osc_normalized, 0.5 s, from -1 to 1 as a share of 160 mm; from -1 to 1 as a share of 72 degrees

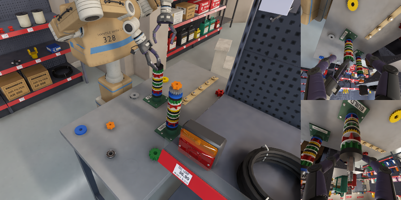R 393 19 242, 50 27 -82, -47 88 0, 53, tips 0 -35 146, 0 35 146. L 310 158 307, 29 -37 -88, 78 62 0, 74, tips 0 46 146, 0 -45 147. Base. Camera 987 -646 754, -53 55 -65, 71 70 1

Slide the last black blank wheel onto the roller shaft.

[-0.001, -0.001, -0.002, 0.000, 0.000, 0.000, -0.21, 0.000, -0.116, 0.008, 0.000, 0.141, 0.010, 0.000, 0.000, 0.000, 0.000, 0.000, 0.000, -0.17, 0.000, 0.000, 0.000, 0.000, 0.000, 0.000, 0.000, 0.000, 0.000]
